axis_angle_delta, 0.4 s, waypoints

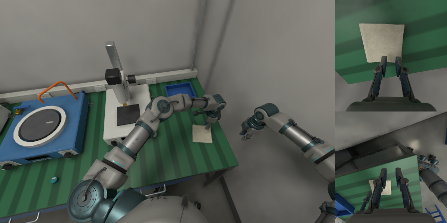R 558 -208 937, 0 0 -100, -94 -34 0, 22. L 592 -17 864, -2 0 -100, 95 30 -2, 22. Base. Camera 86 27 1635, 53 24 -81, 40 -92 0

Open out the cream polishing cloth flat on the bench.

right position: 0.0 -0.1 -0.1; rotation: -0.79 -0.54 -0.28 0.2
left position: 0.6 -0.7 -1.6; rotation: -0.08 -0.32 0.94 1.6
base: 0.1 0.0 0.0
